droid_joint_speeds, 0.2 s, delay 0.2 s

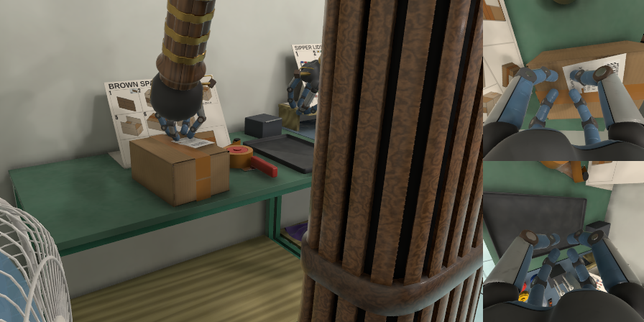R joints -39 -11 65 121 24 -88 28, 558 -448 987, 51 4 -86, 60 -73 32, 28, tips 0 -24 179, 24 0 179, 0 24 179, -24 0 179. L joints -7 25 -24 86 9 -105 69, 657 -21 945, 5 -1 -100, -80 -60 -3, 41, tips 0 31 179, 29 0 179, 0 -30 179, -31 0 179. Torso joints 553. Base. Camera -439 622 1296, 73 -59 -33, -63 -78 1

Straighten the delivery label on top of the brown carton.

[0.01, -0.01, -0.01, 0.01, 0.01, 0.01, 0.01, 0.86, 0.000, 0.000, 0.000, 0.000, 0.000, 0.000, 0.000, 0.000, 0.000, 0.000, 0.000, 0.000, -0.04, -0.02, 0.05, 0.13, -0.08, -0.12, 0.32, 0.79, 0.000, -0.008, -0.002, 0.000, 0.000, 0.000, 0.000, 0.000, 0.000, 0.006, 0.003, 0.000, 0.001, 0.000, 0.000, 0.00]
